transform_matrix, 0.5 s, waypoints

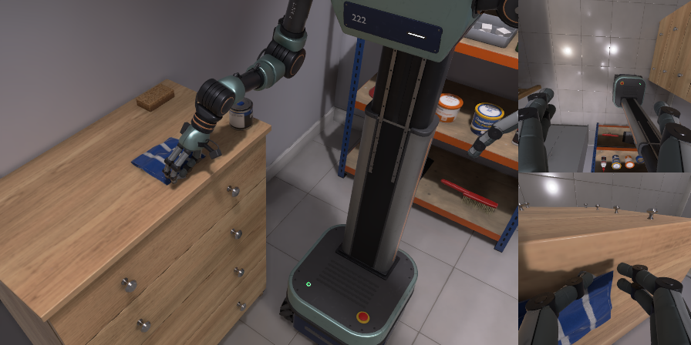R 495 -350 28, 48 -23 -85, 88 8 47, 31, tips 0 -24 145, 12 24 147, -12 24 147. L 411 362 376, 0 0 -100, 0 -100 0, 126, tips 0 75 145, 12 -74 147, -12 -74 147. Camera 1059 356 854, -58 -45 -68, -60 80 -1
right matrix: 0.043 0.877 0.478 0.495 0.970 0.078 -0.230 -0.350 -0.239 0.474 -0.848 0.028; gripper: 0.031; thumb: 0.000 -0.024 0.145; index: 0.012 0.024 0.147; middle: -0.012 0.024 0.147
left matrix: 1.000 0.000 -0.002 0.411 0.000 -1.000 0.000 0.362 -0.002 0.000 -1.000 0.376; gripper: 0.126; thumb: 0.000 0.075 0.145; index: 0.012 -0.074 0.147; middle: -0.012 -0.074 0.147

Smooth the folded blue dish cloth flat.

right matrix: 0.043 0.877 0.479 0.504 0.970 0.077 -0.229 -0.344 -0.238 0.474 -0.848 0.026; gripper: 0.034; thumb: 0.000 -0.027 0.146; index: 0.012 0.025 0.147; middle: -0.012 0.025 0.146
left matrix: 1.000 0.000 -0.001 0.411 0.000 -1.000 0.000 0.362 -0.001 0.000 -1.000 0.377
